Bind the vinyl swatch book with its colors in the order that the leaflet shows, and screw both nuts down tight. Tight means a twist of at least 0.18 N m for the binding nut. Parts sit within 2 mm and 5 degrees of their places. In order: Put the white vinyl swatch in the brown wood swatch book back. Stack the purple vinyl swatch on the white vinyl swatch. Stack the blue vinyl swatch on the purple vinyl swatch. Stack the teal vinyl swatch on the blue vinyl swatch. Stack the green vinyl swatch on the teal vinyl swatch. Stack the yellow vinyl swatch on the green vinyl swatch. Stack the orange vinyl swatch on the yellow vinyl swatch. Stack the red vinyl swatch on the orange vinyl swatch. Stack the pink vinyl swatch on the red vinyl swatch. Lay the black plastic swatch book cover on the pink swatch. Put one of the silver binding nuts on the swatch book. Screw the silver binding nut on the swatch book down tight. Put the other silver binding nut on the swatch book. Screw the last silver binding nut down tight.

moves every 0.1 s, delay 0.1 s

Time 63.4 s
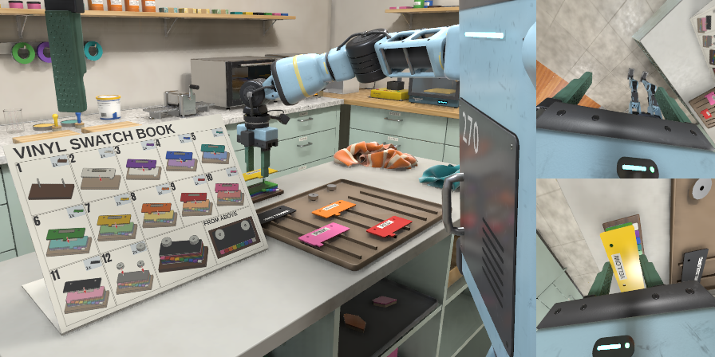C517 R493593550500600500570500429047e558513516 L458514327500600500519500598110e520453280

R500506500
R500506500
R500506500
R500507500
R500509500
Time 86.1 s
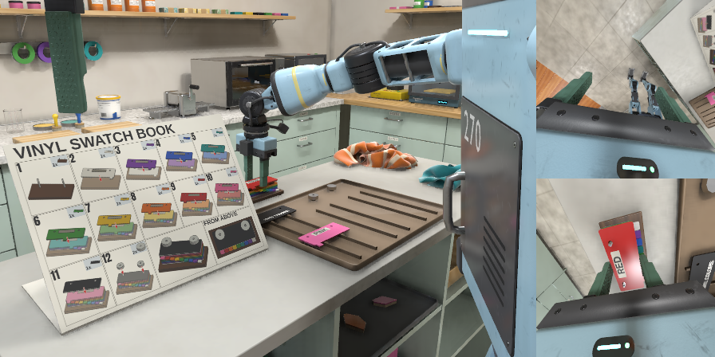C517 R492598550499600501570501428047e557519515 L458514327500600500519500598110e520453281

R501509500
R501512500
hold
hold
hold
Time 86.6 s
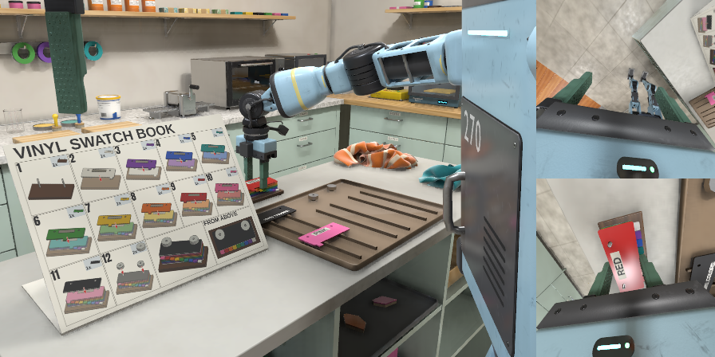C517 R492599549500600500570501428047e556520514 L458514327500600500519500598110e520453281

R501506500500500499514
R501504501500500499511
R501503500
R500496500
R500487499
R502479495
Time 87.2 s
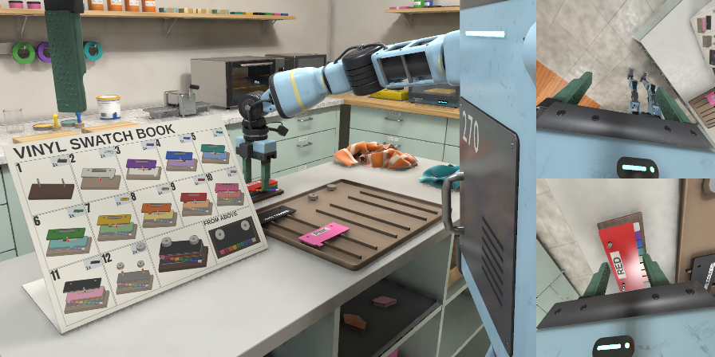C517 R493599549501600500570500429058e557518515 L458514327499600500519500598110e520452281

R508480483
R516487471e532482516
R522494462
R526499456499501500500
R527500454
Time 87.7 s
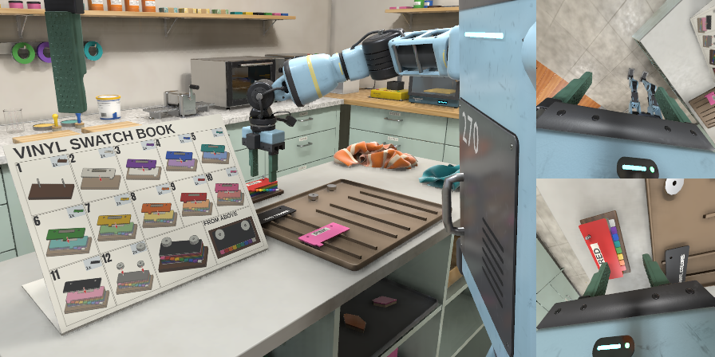C517 R500592536500600501570500428058e574511522 L458514327500600500519500598110e520453280

R528502453
R527501453
R525500454
R524501454
R524502454
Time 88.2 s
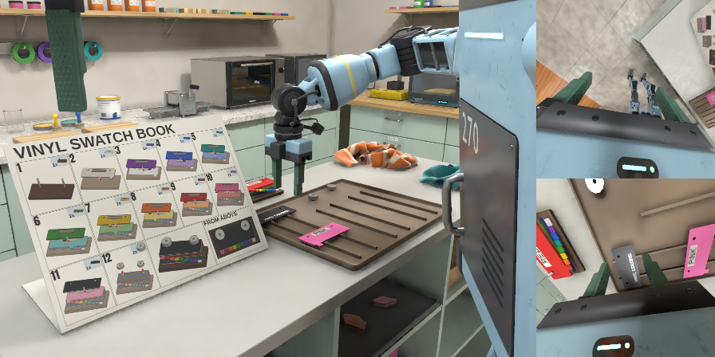C517 R515591510500600500569501428058e587511524 L458514327500600500519500598110e520453280

R525503454
R524503455
R521504459
R519505464e495500499
R515509472
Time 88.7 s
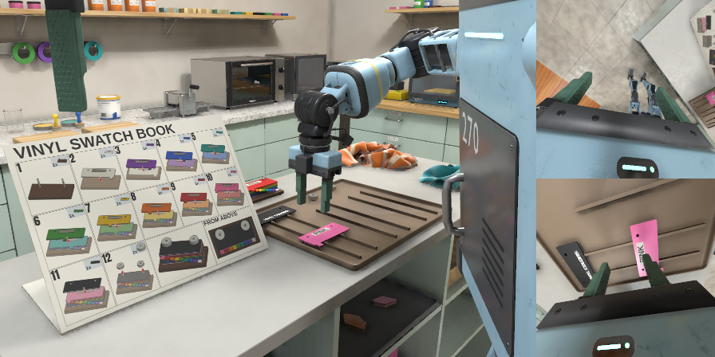C517 R527593486500600500569500428058e588512524 L458514327500600500519500598110e520453280

R510513480
R506515490
R501512498
R500507500
hold
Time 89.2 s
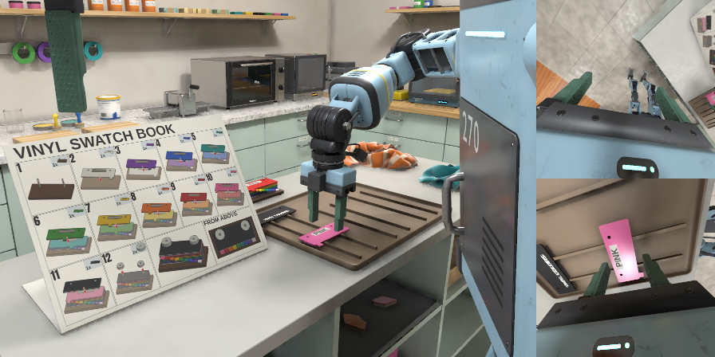C517 R531599479500600500569500428058e585513524 L458514327500600500519500598110e520453281

hold
R499503503
R498506506
R498508505
R499508502
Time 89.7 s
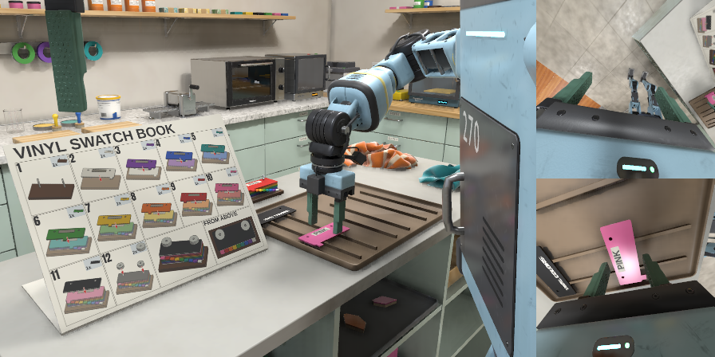C517 R530601480500600500569500428058e585514524 L458514327499600500519500598110e520453281

R499508500
R499507500
R500504500
hold
hold
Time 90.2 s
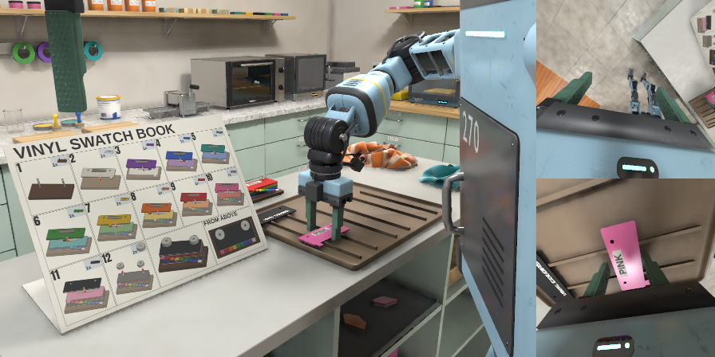C517 R530604481500600500569500428058e584515524 L458514327500600500519500598110e520453281

R501502500
R501503499
hold
hold
hold
R500500500500500500460
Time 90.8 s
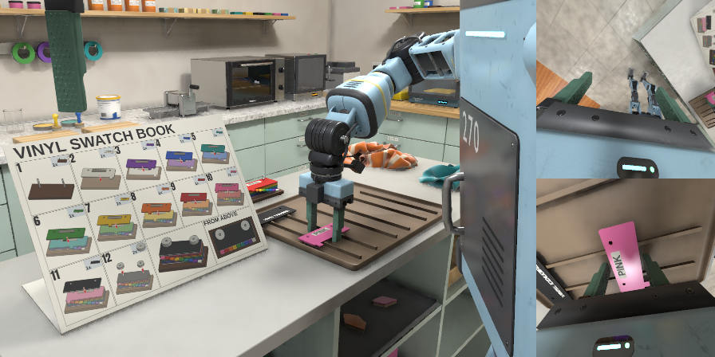C517 R530605480500600500569500428058e584515524 L458514327500600500519500598110e520453281

R500500501500500500460
R500500501500500500460
R500500500500500500490
R500500500500500500490
R500500500500500500490
R499495501
R498485502
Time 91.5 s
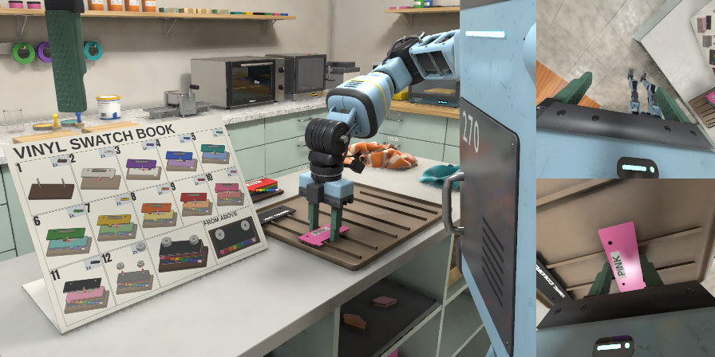C517 R530605481500600500569500428047e584515524 L458514327500600500519500598110e520453281

R494481511
R488484524
R481489535
R477493541
R475494544
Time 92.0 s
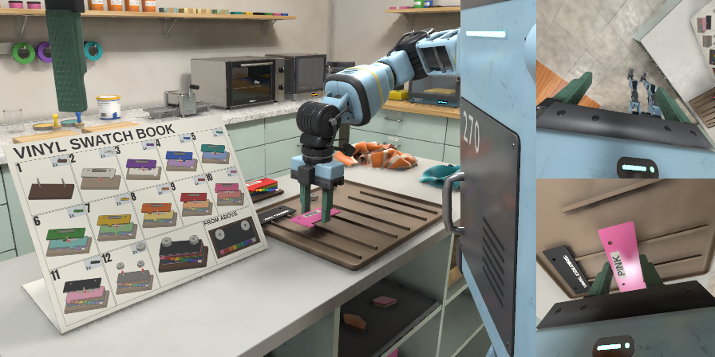C517 R524597493500600500569500428047e587512524 L458514327499600500519500598110e520453281

R476494545e493494500
R475493545
R473493544
R474493544
R475493544
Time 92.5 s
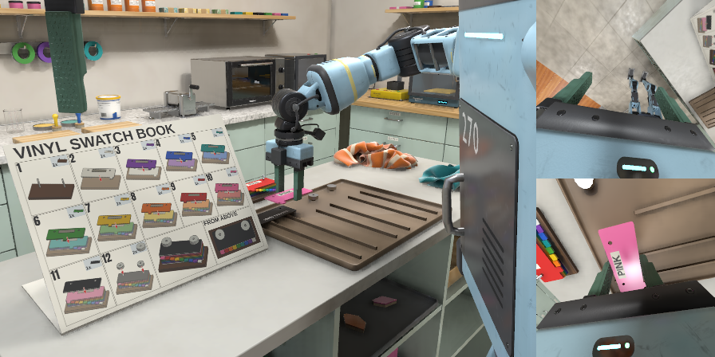C517 R510594517500600499569499428047e580510523 L458514327499600500519500598110e520453280

R476492544
R479492544
R480493541
R480495535
R481497528
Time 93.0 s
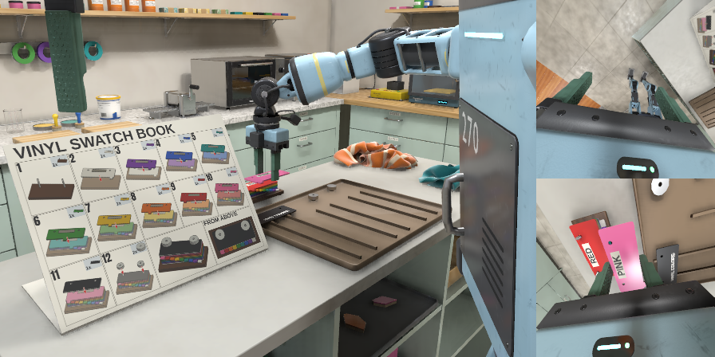C517 R498590541500600499569499428047e566512520 L458514327499600500519500598110e520453280

R485500523
R491505516
R497509508
R501508503
R501504501
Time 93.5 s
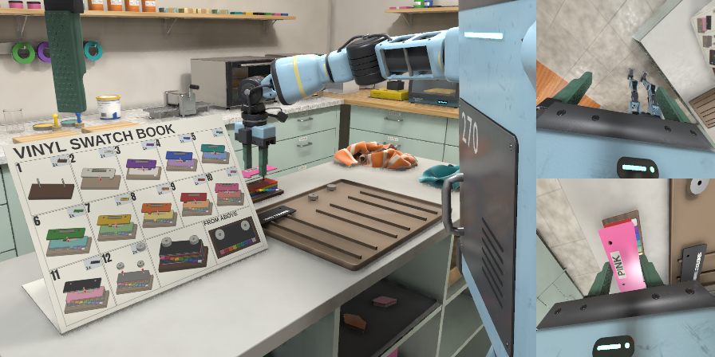C517 R492592550500600500569499428047e558515516 L458514327500600500519500598110e520453280

hold
hold
R500502499500499500500
R500505499500498500500
R500506500
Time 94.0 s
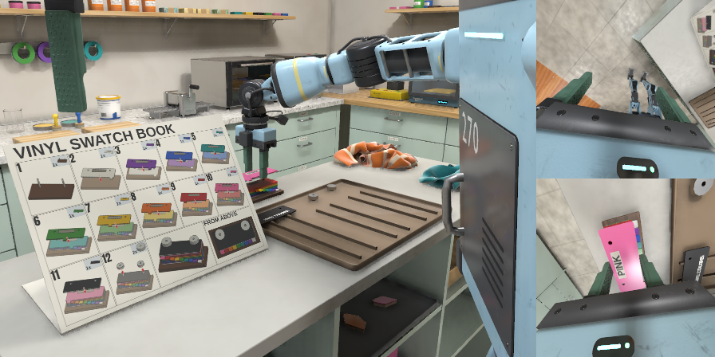C517 R492593549500600500570500429047e558516516 L458514327500600500519500598110e520453280

R500506500
R500505500
R501504499
hold
hold
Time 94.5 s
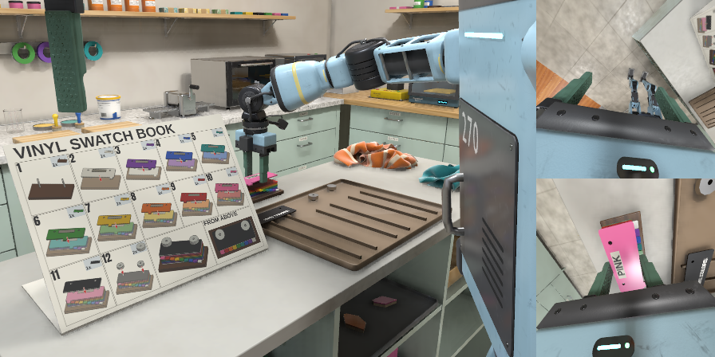C517 R492596549500600500571500429047e558517516 L458514327500600500519500598110e520453280

hold
R500502500
R500503500
R499505500
R500506500
R500506500
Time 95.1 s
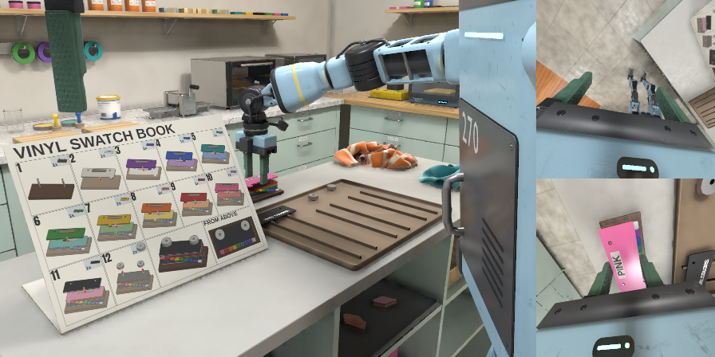C517 R492597549500600500571500429047e557518515 L458514327500600500519500598110e520453280

R500505501
R500504500
hold
R500503500
hold
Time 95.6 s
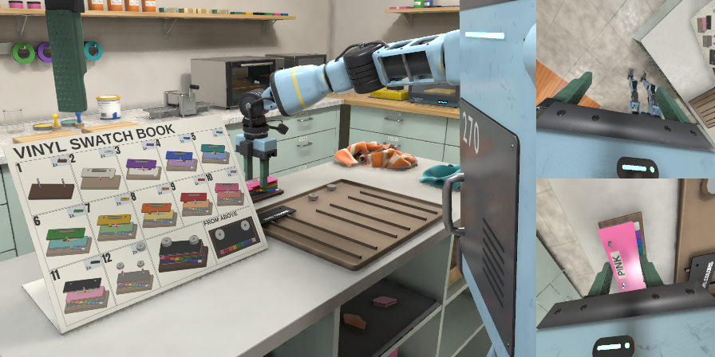C517 R492599549500600500570500429047e557519515 L458514327500600500519500598110e520453280

hold
R500506500
R500508500
hold
hold
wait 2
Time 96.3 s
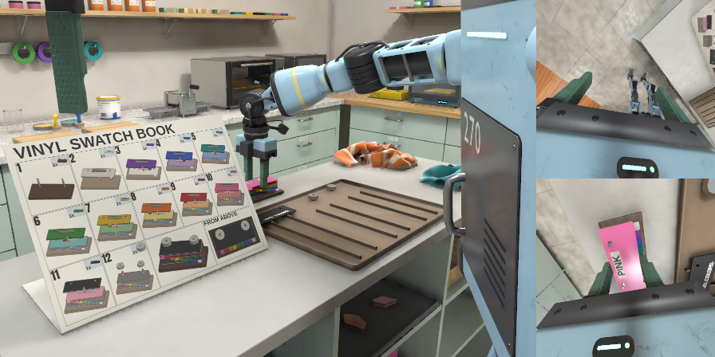C517 R492599549499600500570501429047e557519515 L459514327500600500519500598110e519453281

R500507500500500499514
R500505499499500499511
R500503499
R499499499
R499486498
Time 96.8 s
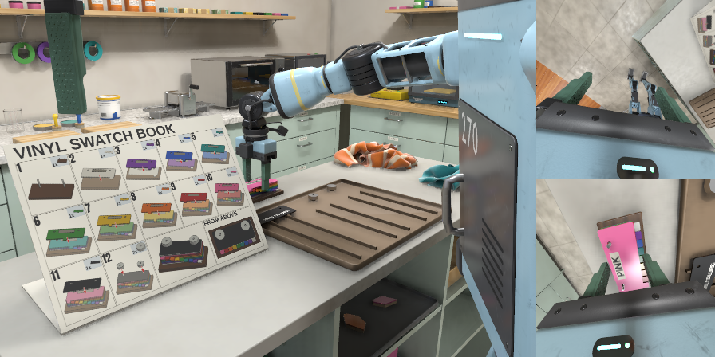C517 R492599549500600500570500429058e556519515 L458514327500600500519500598110e520453280

R502480496
R506483483500501501500
R511490468498501502500e529484514
R513496459497501502500
R512500454497501503500
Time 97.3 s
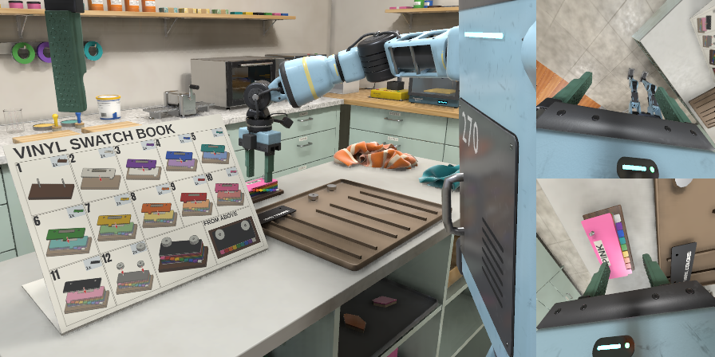C517 R496592537498600498569500428058e568512520 L458514327499600500519500598110e520453280

R512503451497501503500
R512502452497501502500
R511502458497501502500
R510503464497501502500
R507509473498501502500
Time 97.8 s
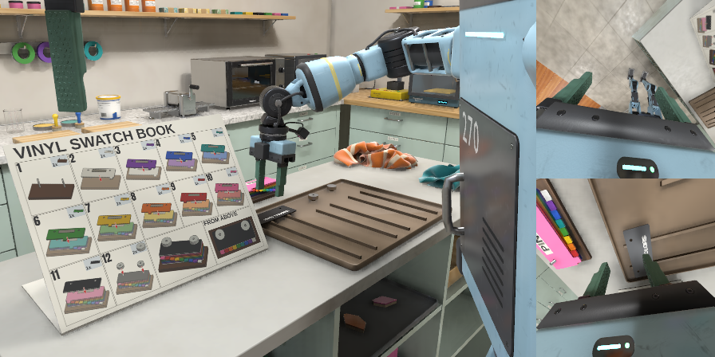C517 R502593513492600494568500427058e578511523 L458514327500600500519500598110e520453280

R505514481
R503515490499500500500
R500512497
R500507500
hold
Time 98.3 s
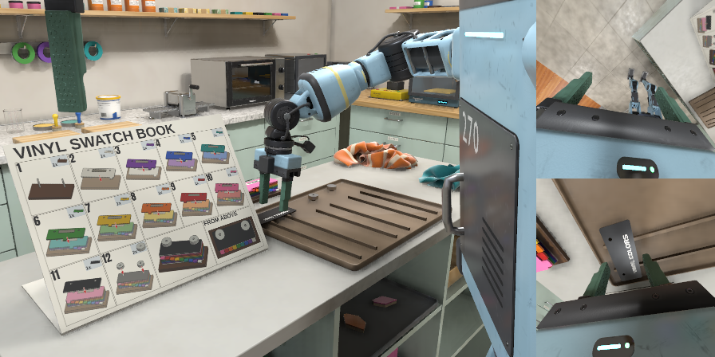C517 R503600508492599493568500427058e578513523 L458514327500600500519500598110e520453280

R500500500
hold
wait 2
R500505502500498500500
R501510503500496500500
R501511501
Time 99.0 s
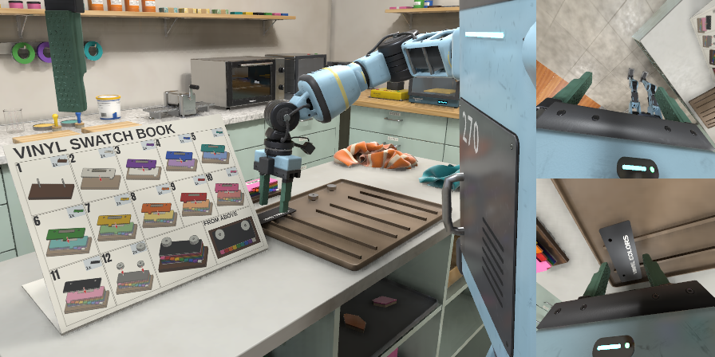C517 R503601508492599492569500428058e577514523 L458514327499600500519500598110e520453280

R500510500500499500500
R499507500
hold
hold
hold
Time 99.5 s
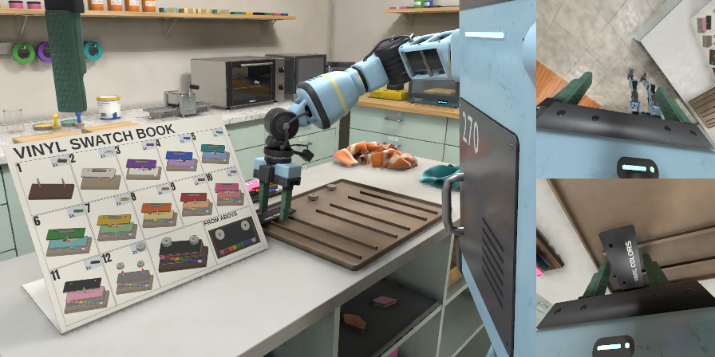C517 R503605508492599492571500429058e576515522 L458514327499600500519500598110e520453280

R501500500500500500460
R500500500500500500460
R500500500500500500460
R500500500500500500490
R500500500500500500490
R500500500500500500490
R500494499
